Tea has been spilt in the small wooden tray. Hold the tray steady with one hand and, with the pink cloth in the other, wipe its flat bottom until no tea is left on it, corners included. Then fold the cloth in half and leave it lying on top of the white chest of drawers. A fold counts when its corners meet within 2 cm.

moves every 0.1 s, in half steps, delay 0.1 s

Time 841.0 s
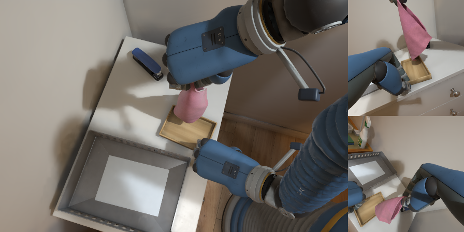C572 R512632313499598519400499499000t527563697i531589699m511572602r482569591e652554325 L528698283488595530593521469000t527438698i530412700m511428602r481431590e555540263

R521488533500544500500
R521492533499544498500
R519494533499544498500e486482482
R520496535499546498500e482488481
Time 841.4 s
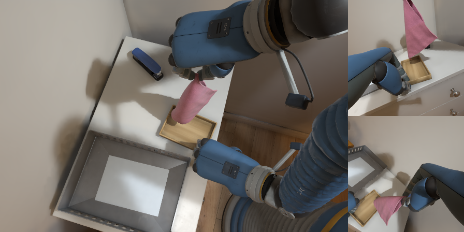C572 R515631318503598518402499521000t527563697i531588699m511572602r482569591e652549323 L528698283488595530593521469000t527438698i530412700m511428602r481431590e555540263

R518496536502546499500e479492480
R518496536500546500500
R519498538502546499500
R520498540500546500500
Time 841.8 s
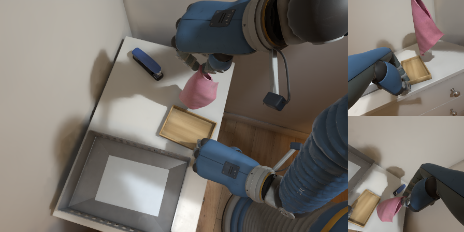C572 R519631325508598515413500549000t526563697i531588698m511572602r482569591e649545319 L528698283488595530593521469000t527438698i530412700m511428602r481431590e555540263

R519498538501544497500
R519498538499544498500e468504478
R518498536501542497500e466510479
R514496525502532499500
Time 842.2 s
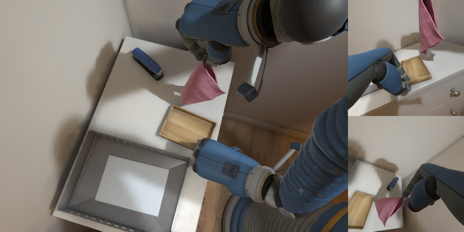C572 R521631330512599512426501567000t526563697i531588698m511572602r482569591e647543316 L528698283488595530593521469000t527438698i530412700m511428602r481431590e555540263

hold
hold
R504496500
Lt500492498i501509498
